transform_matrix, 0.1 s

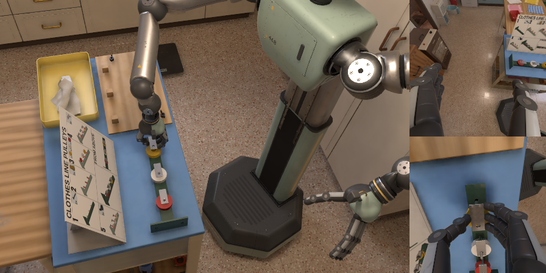R 501 -186 69, -1 1 -100, -93 36 1, 22, tips 0 -21 145, 23 19 146, 0 19 146, -23 19 147. L 393 475 467, 72 -15 -68, -27 -96 -7, 126, tips 0 76 145, 23 -74 147, 0 -74 147, -23 -74 147. Base. Camera 912 602 1431, -36 -43 -83, -82 56 7
right matrix: -0.358 -0.934 -0.007 0.501 -0.934 0.358 0.008 -0.186 -0.004 0.010 -1.000 0.069; gripper: 0.022; thumb: 0.000 -0.021 0.145; index: 0.023 0.019 0.146; middle: 0.000 0.019 0.146; ring: -0.023 0.019 0.147
left matrix: 0.642 -0.269 0.717 0.393 -0.237 -0.960 -0.148 0.475 0.729 -0.075 -0.681 0.467; gripper: 0.126; thumb: 0.000 0.076 0.145; index: 0.023 -0.074 0.147; middle: 0.000 -0.074 0.147; ring: -0.023 -0.074 0.147
base: 0.000 0.000 0.000

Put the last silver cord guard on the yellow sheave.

right matrix: -0.357 -0.934 -0.006 0.501 -0.934 0.357 0.008 -0.187 -0.005 0.008 -1.000 0.060; gripper: 0.008; thumb: 0.000 -0.017 0.144; index: 0.023 0.016 0.146; middle: 0.000 0.017 0.146; ring: -0.023 0.016 0.146
left matrix: 0.643 -0.269 0.717 0.393 -0.237 -0.960 -0.148 0.475 0.728 -0.075 -0.681 0.467
